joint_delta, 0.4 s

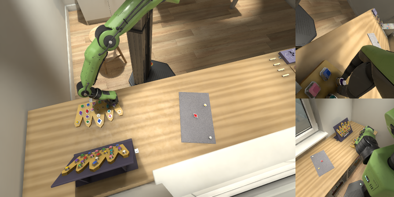R joints -62 48 31 74 4, -107 -578 27, 19 -24 -95, 76 65 -1, 5, tips 15 32 124, 16 60 125, 7 44 67, -10 42 59. Torso joints 746. Base. Camera 202 -855 882, -12 40 -91, 96 29 0

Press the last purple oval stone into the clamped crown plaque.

R497501507492502495t500501499i500499500m500500500r500500500 B500500500
